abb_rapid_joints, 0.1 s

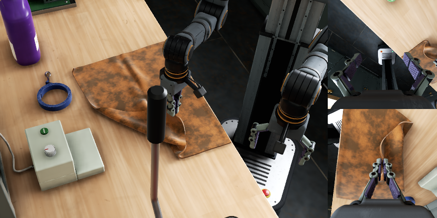R joints 10 4 104 5 -111 -69, 467 -235 78, 4 1 -100, 94 -33 3, 4. L joints 46 -17 69 -13 -116 7, 599 84 204, 0 0 -100, 0 -100 0, 106. Torso joints 883. Camera 1313 58 1103, -61 -23 -75, -39 92 3
T_ROB_R: MoveAbsJ [9.5,4.5,103.9,5.3,-111.1,-69.4], vmax, fine, tool0;
T_ROB_R: g_MoveTo 3.8;
T_ROB_L: MoveAbsJ [46.3,-17.5,68.7,-13.4,-115.6,6.9], vmax, fine, tool0;
T_ROB_L: g_MoveTo 106.0;
Set_torso [882.6];

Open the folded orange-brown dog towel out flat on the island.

T_ROB_R: MoveAbsJ [20.8,6.3,94.0,7.5,-112.3,-75.4], vmax, fine, tool0;
T_ROB_R: g_MoveTo 0.0;
T_ROB_L: MoveAbsJ [46.3,-17.4,68.6,-13.3,-115.6,7.0], vmax, fine, tool0;
